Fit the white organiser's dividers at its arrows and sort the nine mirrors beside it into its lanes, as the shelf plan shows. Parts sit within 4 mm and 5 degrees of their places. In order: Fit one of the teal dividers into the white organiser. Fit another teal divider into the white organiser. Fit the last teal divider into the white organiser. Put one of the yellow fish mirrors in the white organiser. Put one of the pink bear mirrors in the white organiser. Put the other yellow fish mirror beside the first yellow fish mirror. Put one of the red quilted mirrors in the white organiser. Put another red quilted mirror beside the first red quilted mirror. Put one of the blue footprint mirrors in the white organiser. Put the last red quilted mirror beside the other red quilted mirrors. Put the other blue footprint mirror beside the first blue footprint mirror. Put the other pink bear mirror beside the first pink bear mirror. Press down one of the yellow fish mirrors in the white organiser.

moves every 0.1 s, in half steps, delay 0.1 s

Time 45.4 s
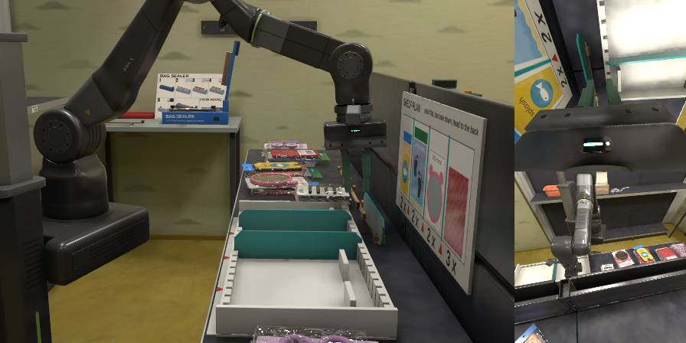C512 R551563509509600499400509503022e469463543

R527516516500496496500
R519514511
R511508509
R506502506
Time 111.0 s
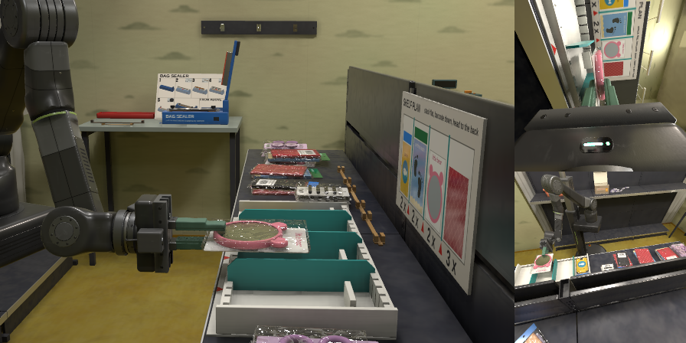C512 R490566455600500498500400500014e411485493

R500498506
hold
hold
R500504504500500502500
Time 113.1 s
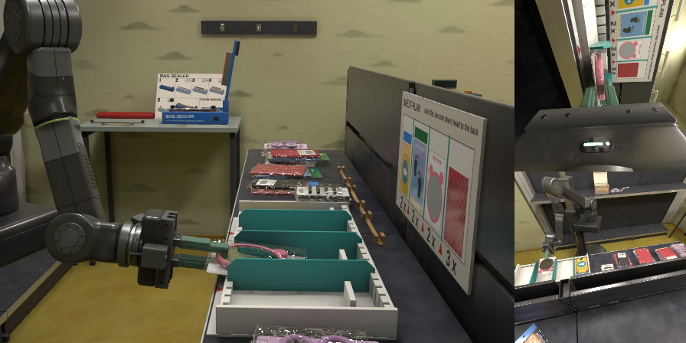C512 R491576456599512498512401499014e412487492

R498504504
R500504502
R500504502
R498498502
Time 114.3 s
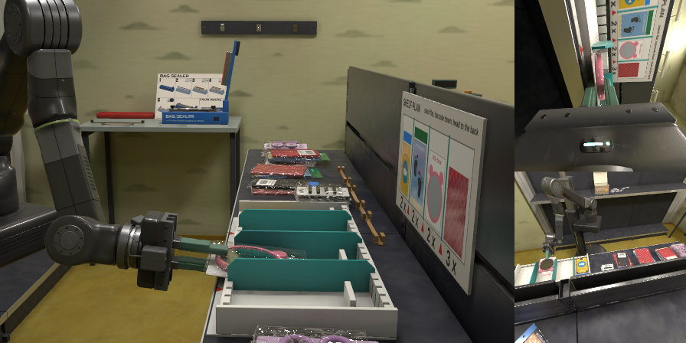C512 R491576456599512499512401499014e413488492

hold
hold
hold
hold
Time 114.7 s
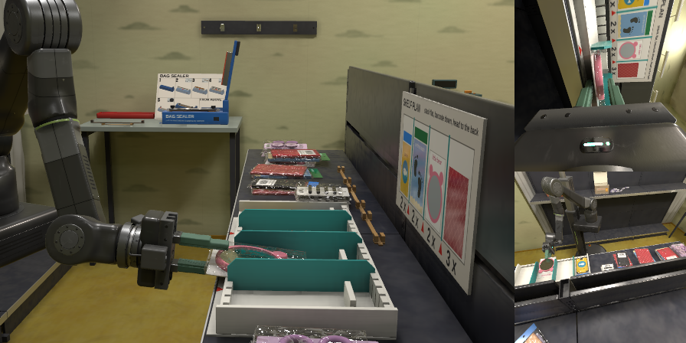C512 R491576456599512499512401499021e413488492

hold
R490498503
R482496503
R476494502
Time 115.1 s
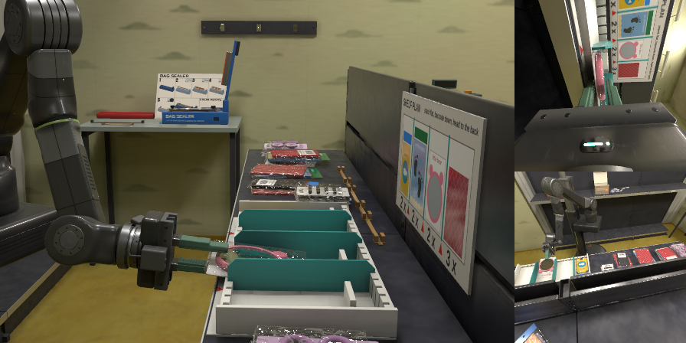C512 R490576456599512498512401499021e412487492

R474496504
R472496502
R472496502
R478494503
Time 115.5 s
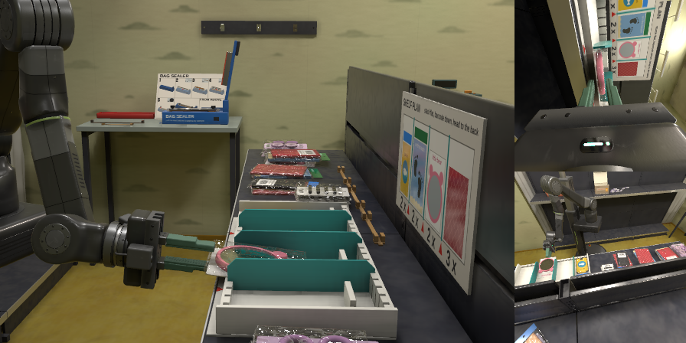C512 R484575456599512498512401499021e409485490

R484490503
R490486503500500502500
R496486504
R498490502
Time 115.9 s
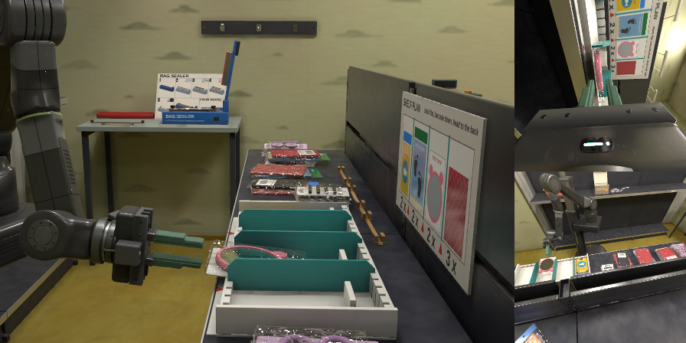C512 R481573457599512498512401499021e407483491

hold
R500498502498502500500
hold
R500498504500500500500
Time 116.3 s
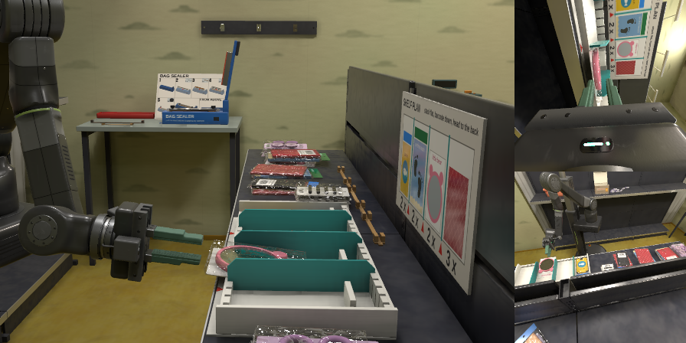C512 R481573457599513498513401500021e407482491

hold
hold
hold
R502498502
R506498502
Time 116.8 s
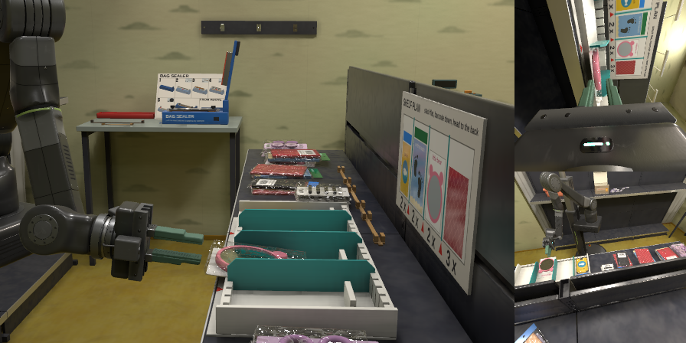C512 R481573457599513498513401500021e407482491

R510500503
R512500503
R512498501
R512498503
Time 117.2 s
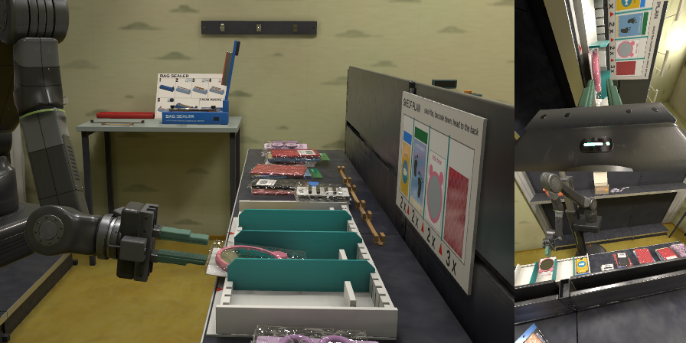C512 R484573456599513498513401500021e408483492

R512498503
R512496503
R512496503
R510496503
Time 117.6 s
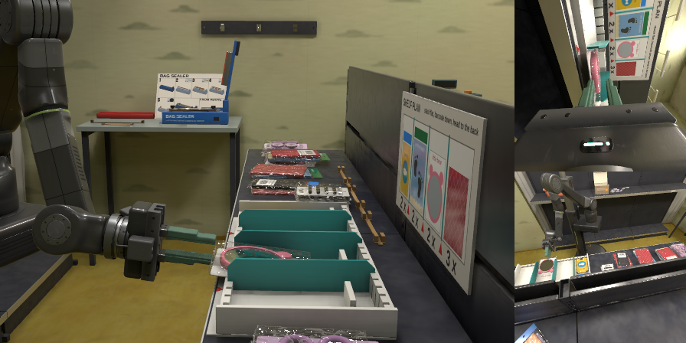C512 R487573457599513498513401500021e409483493

R510498503
R510500503
R510500501
R510498501
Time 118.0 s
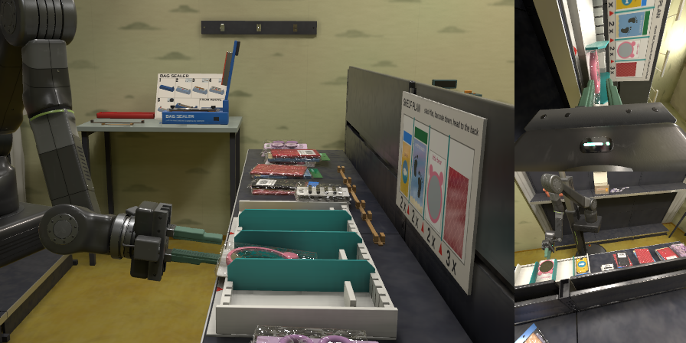C512 R489573456599513498512401500021e411484493

R512498503
R512498503
R510498503
R510498503
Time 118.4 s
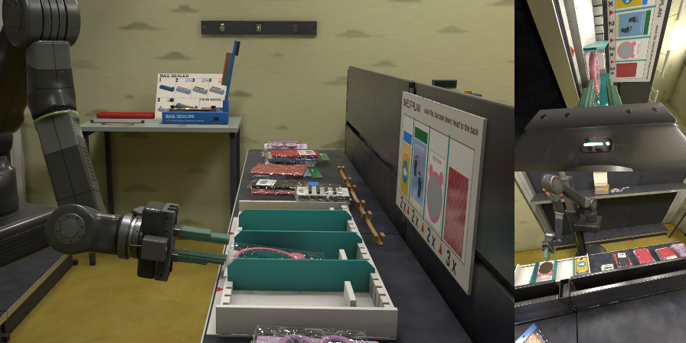C512 R492573456599513498513401500021e412484494

R510498503
R510498501
R510498501
R510498503
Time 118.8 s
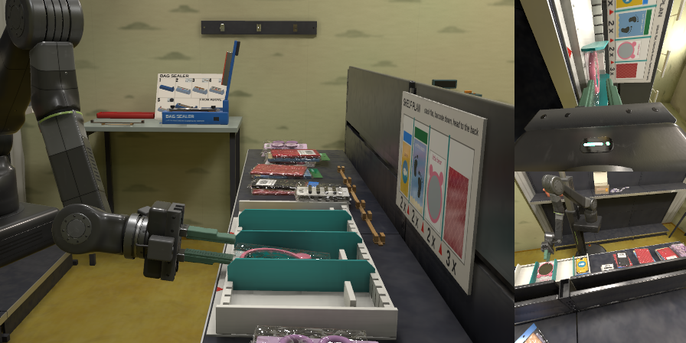C512 R494572456599513498513401500021e413485495

R508500503
R506500504
R504498504
hold
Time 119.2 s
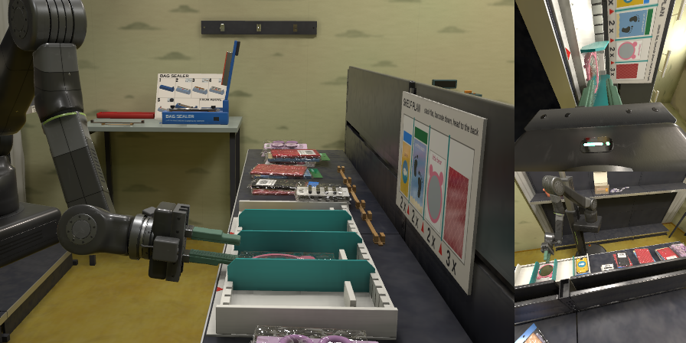C512 R496573457599513498513401500021e414486495

R500498502
hold
R498498502
R492496503
R484494503
R472490504
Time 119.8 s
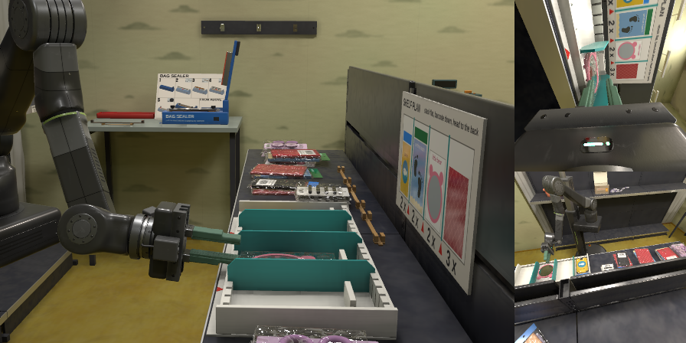C512 R495572457599513498513401500021e413485495

R461488509502500500503
R462486522506500498500
R471488538512502497510
R486492559520502497500
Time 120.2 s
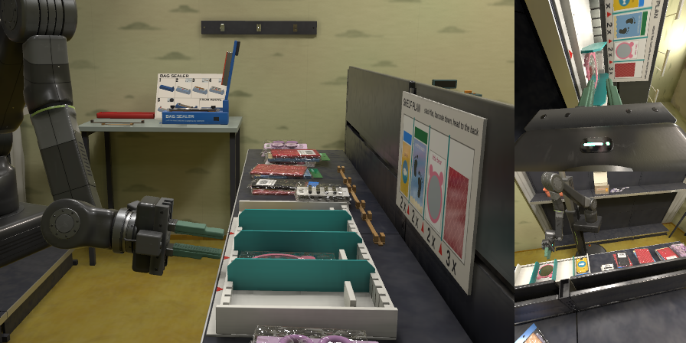C512 R488570459599512498512401496022e410481496

R497494576528502496508
R502496586532504494500
R504498588534504494508
R504496588534504494500
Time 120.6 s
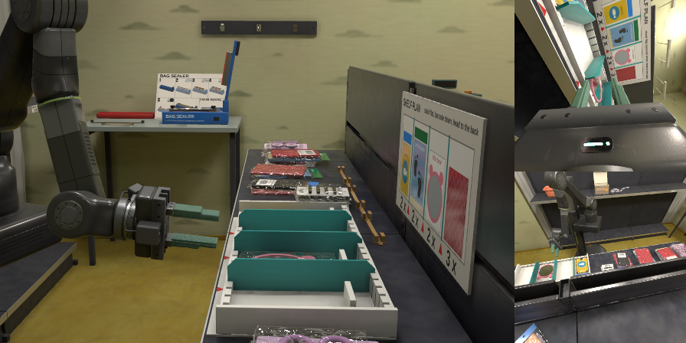C512 R487569476600509497508404474047e415478506

R502496586534504494507
R504494588534504494500
R508494589534504494508
R510494587532504494500
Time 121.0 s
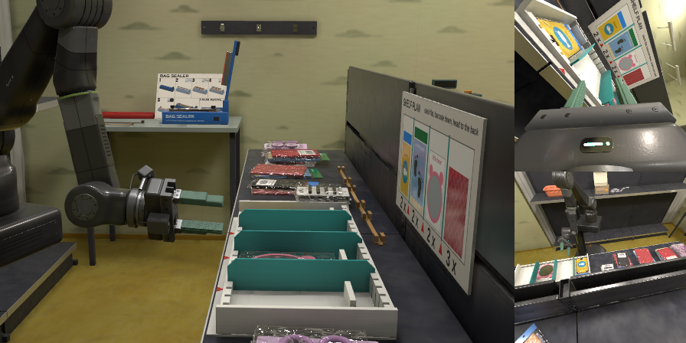C512 R488568494600506496504414450062e422476519

R506494585532504494508
R504496584534504494500
R502500584534504494507
R502500588534504494500
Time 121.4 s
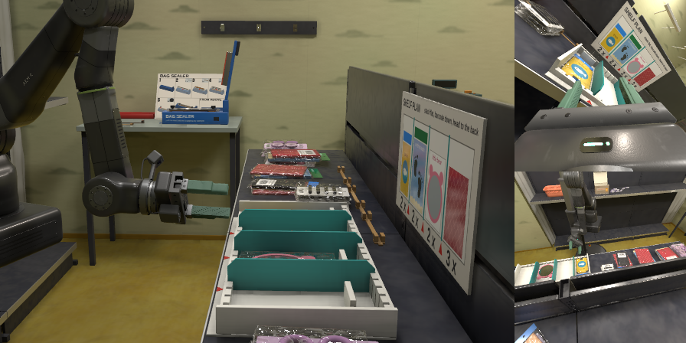C512 R489568512600504494499429429077e428476535

R504494590534504494508
R506494591532504494500
R504496588532504494507
R504496586534504494500
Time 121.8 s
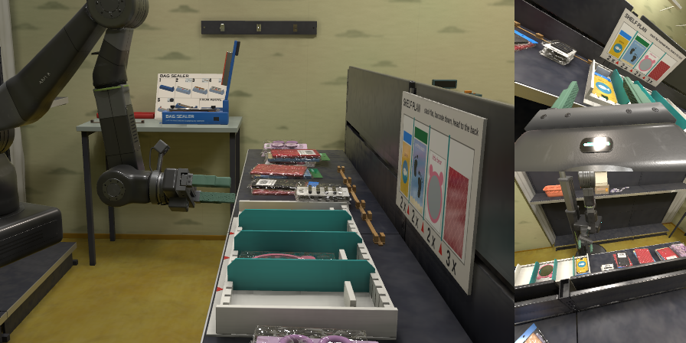C512 R490567532600502492494450414092e431475555

R504496584534504494507
R504498582532504496500
R506500583530504496500
R512502583526504496500
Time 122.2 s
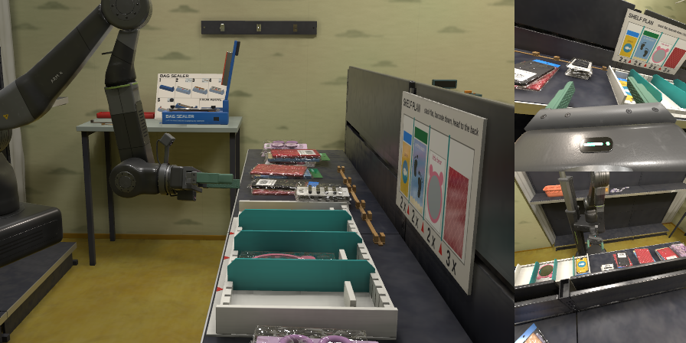C512 R491567550599501489489473404099e429475574

R518506585522502495500
R520506584518502497500
R522506584514504499503
R526506586512504499500
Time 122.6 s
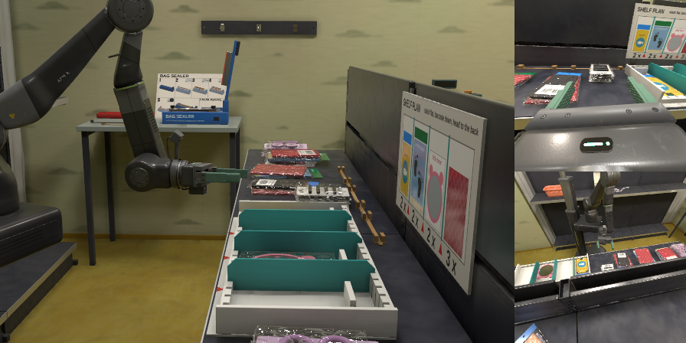C512 R495568568599500486486490401099e426476589

R528508586512502499500
R529510576510502499500
R528508564508502499500
R523510548
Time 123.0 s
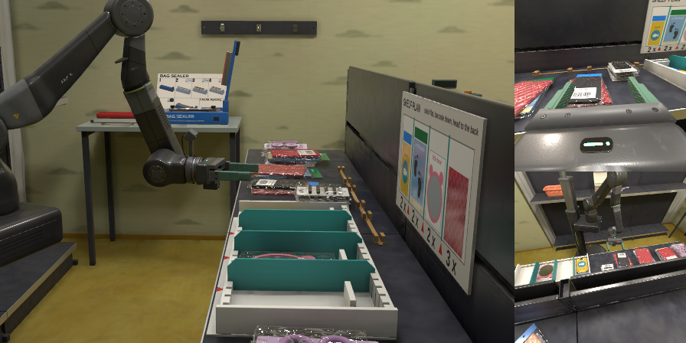C512 R502571586599500484484498401102e423479600

R516514531504500500500
R509514515502500500500
R506510506
hold
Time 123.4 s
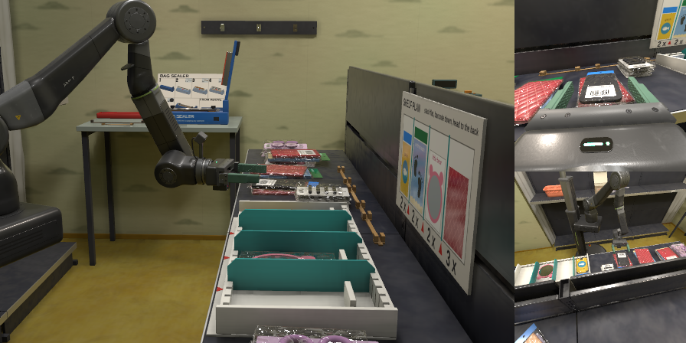C512 R505574592599500483483500401102e424483603

hold
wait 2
R498498498
R496498496
R496498496
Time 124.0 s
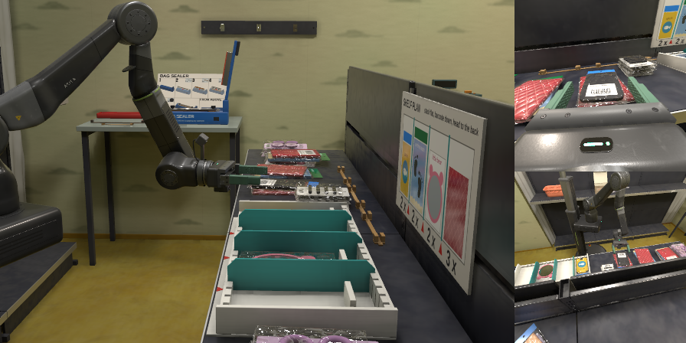C512 R506574592599500484484500401102e425483602

hold
hold
hold
R496502500
R496504500500500500497
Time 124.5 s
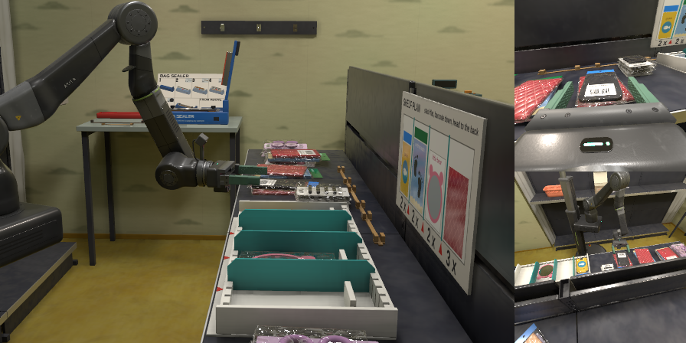C512 R505574592599500484484500401102e425483603

R496506500
R498508500
R496508500
R496508500
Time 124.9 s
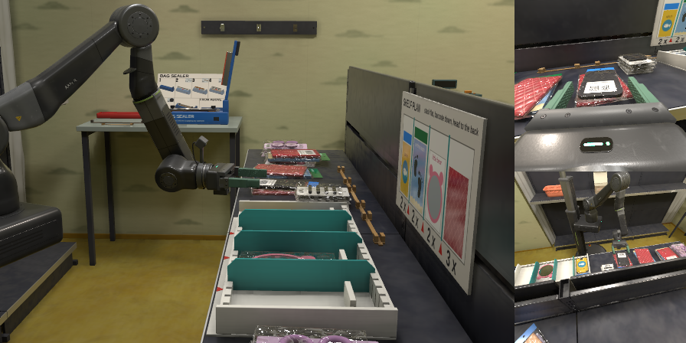C512 R505576592599500484484500401099e426485603

R496506500
R496502500
R496500500
hold
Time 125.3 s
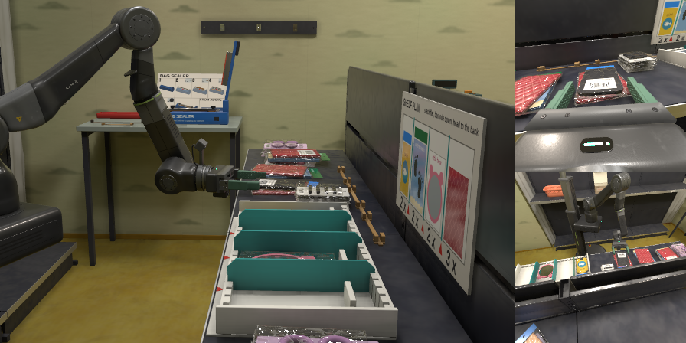C512 R505578592599500484484500401099e426486604

R498498500
hold
R498496500500500500494
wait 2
R496500498500500498494
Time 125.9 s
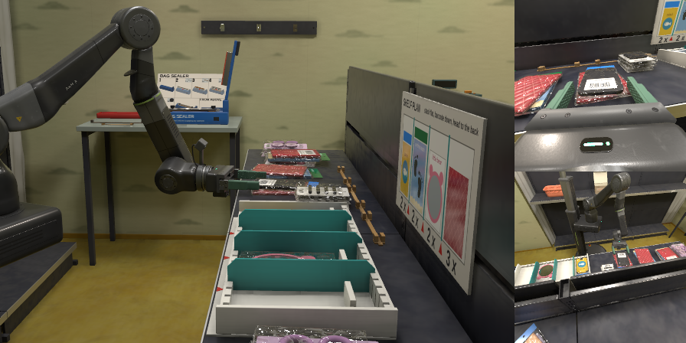C512 R505577592599501484484500401093e426485604

hold
R498498500500500500494
hold
R498498500500500500494
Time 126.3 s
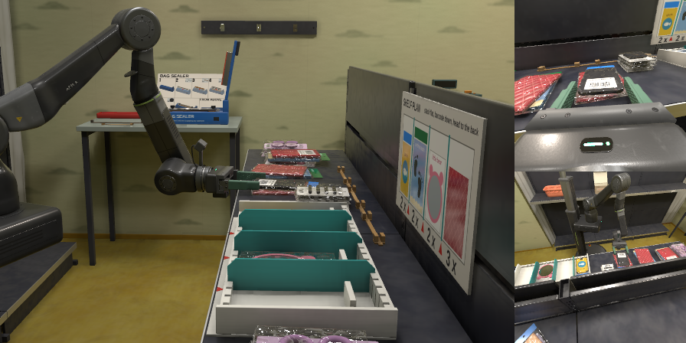C512 R505578592599500484484500401087e426486604

hold
hold
R498490500
R500484500
R500476500
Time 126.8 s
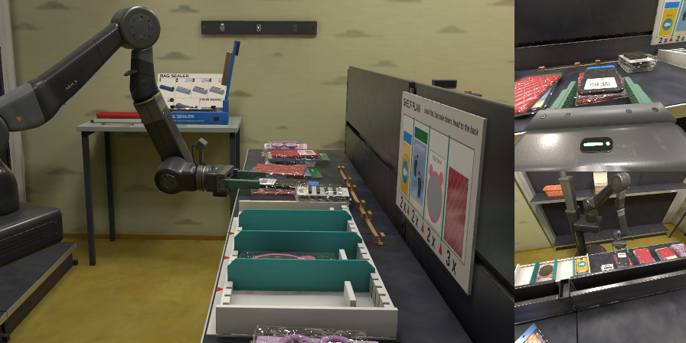C512 R505576592599500484484500401087e425484603

R498472498
R498474498
R498480500
hold
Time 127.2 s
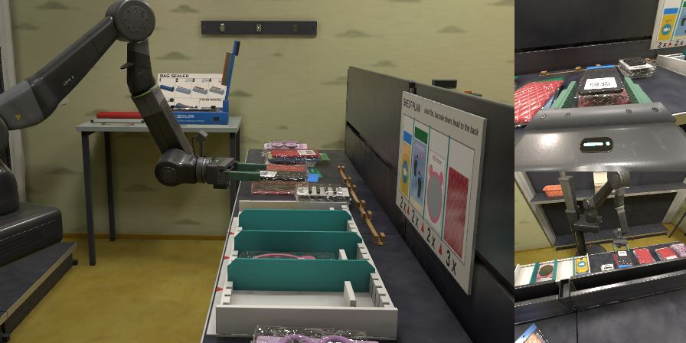C512 R505571592599500484484500401087e423480602

hold
hold
R494490498498500500500
R492480495492500499500
R488468493486498501500
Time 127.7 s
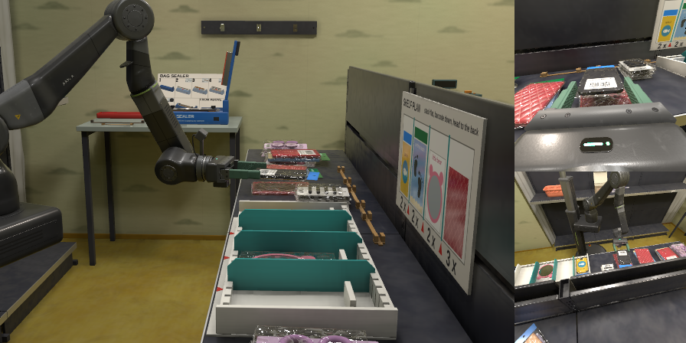C512 R505570592599500484484498401087e422479601

R487460491482498503500
R485458487476500502500
R483464481472500502500
R486474475468498504500
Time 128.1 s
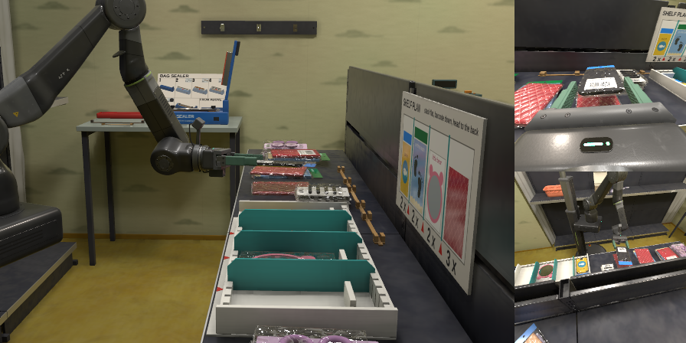C512 R502562590599500484485482403087e417472598

R488482469466498504500
R490490467464498504500
R490492467464498504500
R490490467464500504500
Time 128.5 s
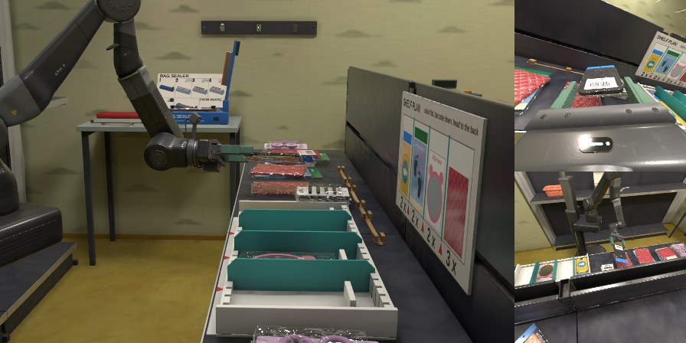C512 R500559584599499486487457411087e417469593

R488488467464500504500
R488488465462498503500
R488490463462498503500
R490490465464500504500
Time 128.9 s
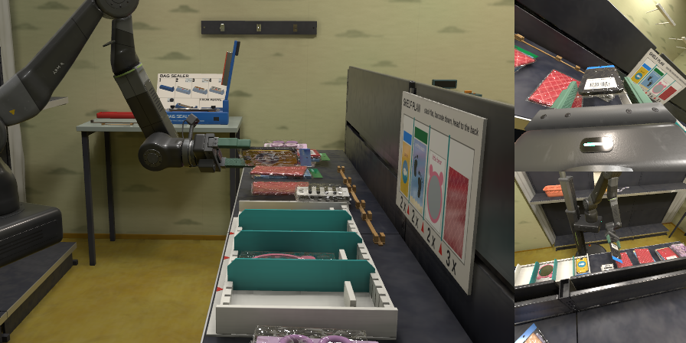C512 R499557576599498488490433426087e418467588

R490490469464500506500
R490490469464498506500
R488492467464498504500
R490490467464498504500
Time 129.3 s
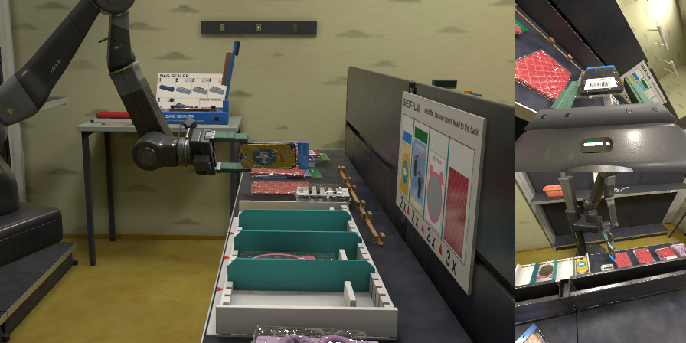C512 R497556569599499489493415448087e418465583

R490490467464500504500
R490492465462500503500
R492494467462498503500
R492492467464498504500
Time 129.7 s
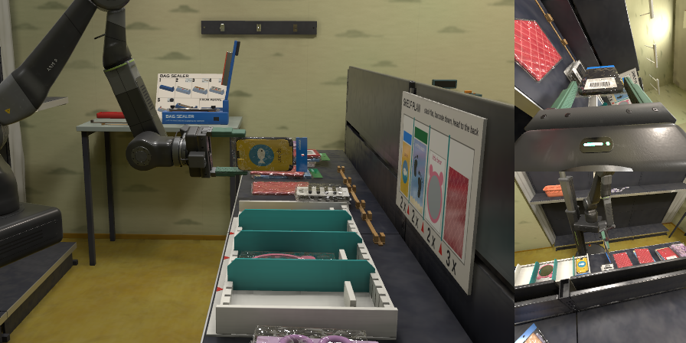C512 R495554562600499490496403474087e418464577

R492492469464498504500
R492494469464500504500
R492498467464500504500
R494502468462498503500
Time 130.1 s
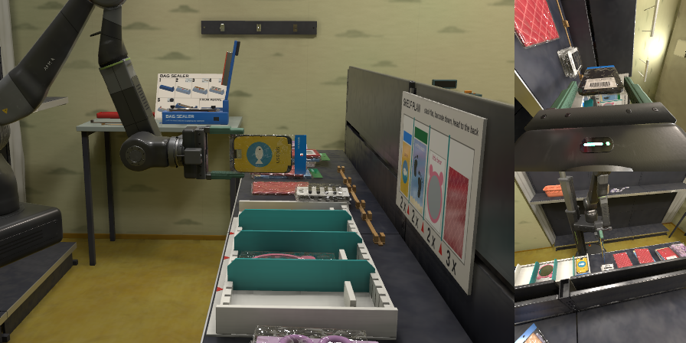C512 R494553555600499491500400502087e418463572

R494506466462498501500
R494508468464500502500
R494508468464500502500
R494504466462498501500
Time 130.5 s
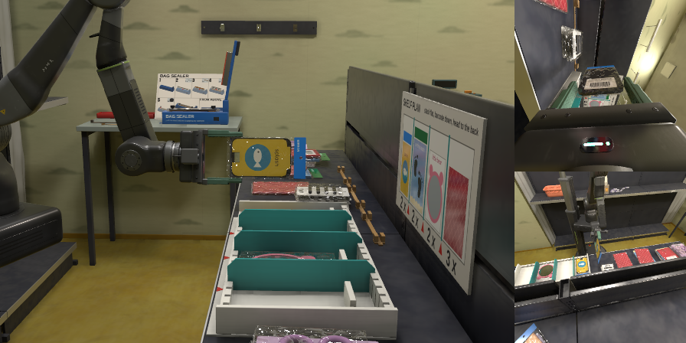C512 R493555548600499493501405530087e421465566

R494504466462498501500
R494504466464500502500
R492504467464500502500
R494504468462498501500
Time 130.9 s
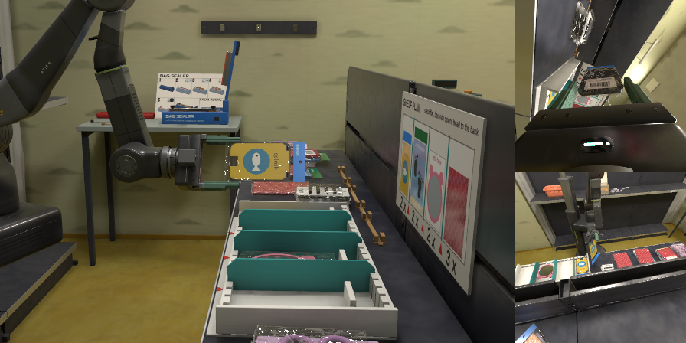C512 R493556541600498494502417555087e423467559

R496504468462498501500
R496504468464500502500
R496506468464500502500
R496506468462498503500
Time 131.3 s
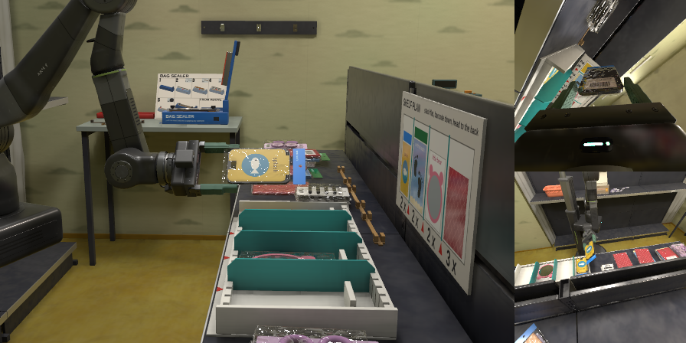C512 R492558533600498495503436577087e425468552

R498506466462498503500
R496506466464500502500
R494506468464500502500
R496504468464498502500
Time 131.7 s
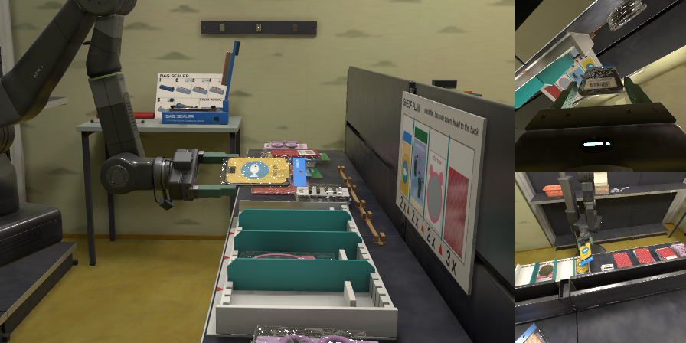C512 R492560526600499497503460592087e425470545

R496506468464498502500
R496512470466500502500
R496520472470500500500
R497528478476500500500
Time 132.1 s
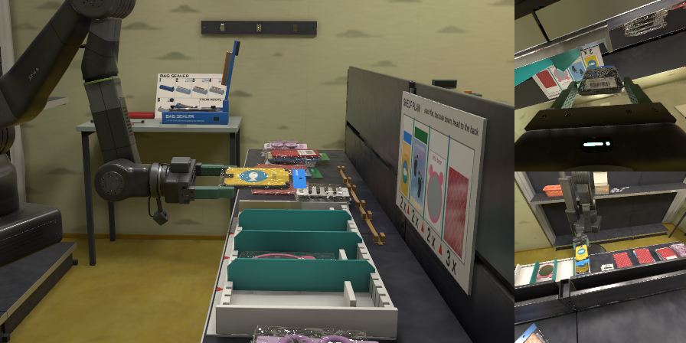C512 R491562519600500498502486599087e426473537

R499530482482500501500
R499526488486500501500
R497516492490500499500
R496506496
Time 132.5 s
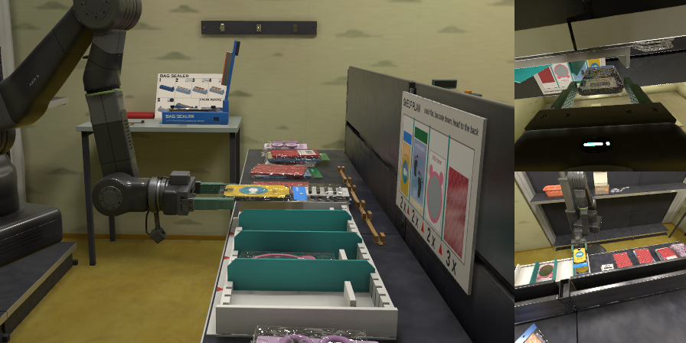C512 R491568515600500498502499600087e430478533

R498500500
hold
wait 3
R500498504
hold
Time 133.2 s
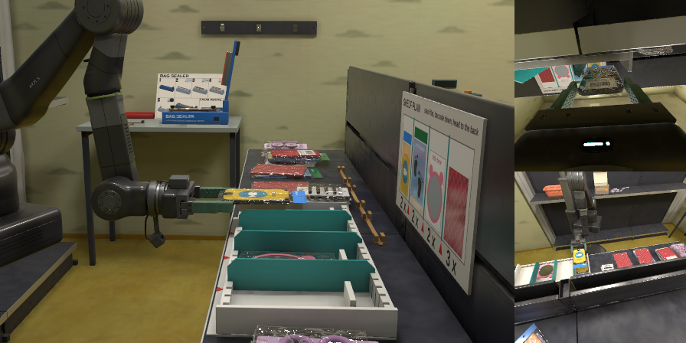C512 R491569515600500498502500600087e430478533

hold
hold
R500504502
R500512502500500502500
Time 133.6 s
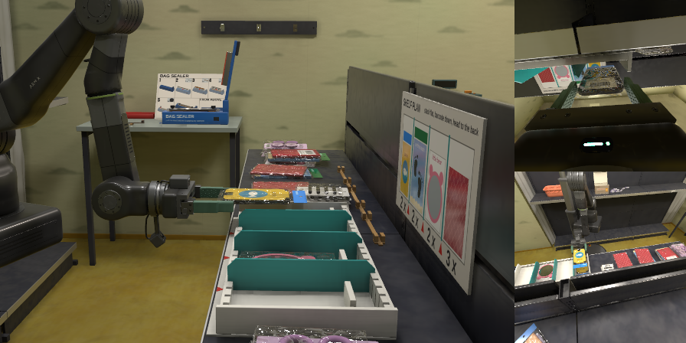C512 R491569515600500498502500600087e430479533

R500520504500500504500
R498526504500500504500
R498528504500500504500
R498526502500500504500
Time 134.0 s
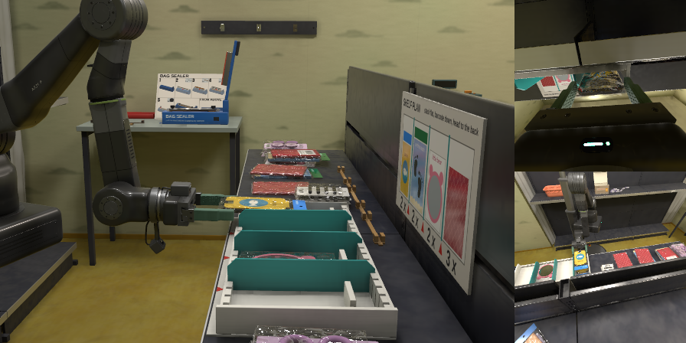C512 R492574515600503498502500600087e433482533

R498522504
R498514504500500502500
hold
hold
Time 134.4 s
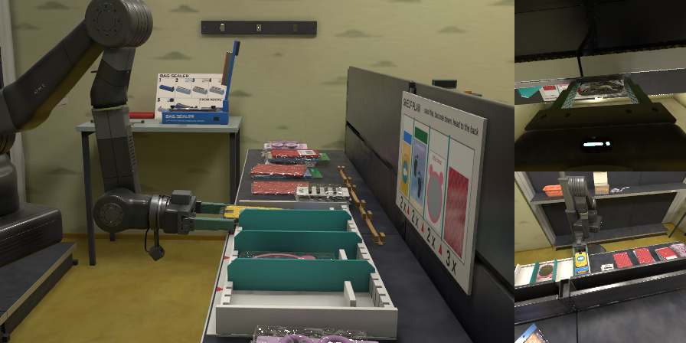C512 R491578516600505498502500600087e434484533

hold
R498500500
R498502502
R500504502
R500506502
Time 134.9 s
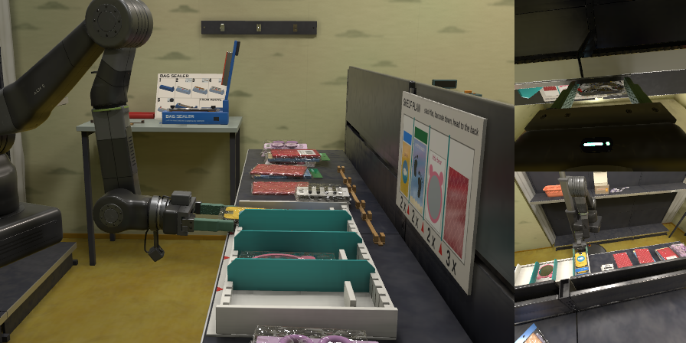C512 R491579516600505498502500600087e435485533

R500506500
R498506500
R498504502
R498498502500500500500
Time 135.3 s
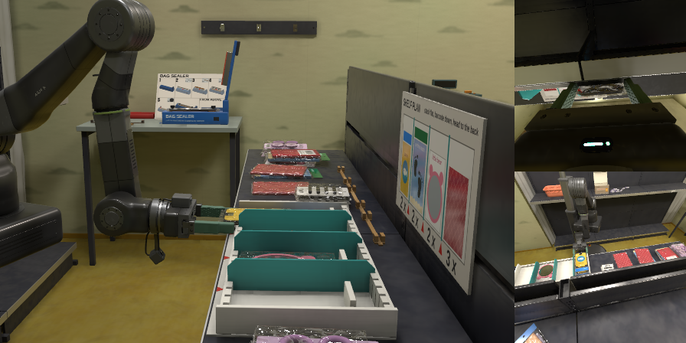C512 R492579516600504498502500600087e436486532

hold
hold
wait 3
R498498500500500500514
R498498500500500500511
